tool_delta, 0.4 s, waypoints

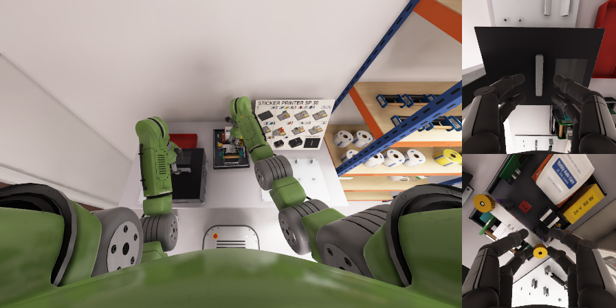R 42 709 486, 1 100 0, 66 0 75, 32, tips 18 -24 146, 18 24 146, -18 20 148, -18 -16 148. L -253 644 313, 0 100 0, 0 0 100, 46, tips 18 31 147, 18 -31 146, -18 -31 147, -18 31 146. Base. Head 0 60. Camera 827, 0 87 50, 100 0 0

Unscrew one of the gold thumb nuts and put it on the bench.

R500500485500500500499t500501500i500500500m500491498r500511496 L500500500500500500501t500500500i500499500m500499500r500500500 B500500500
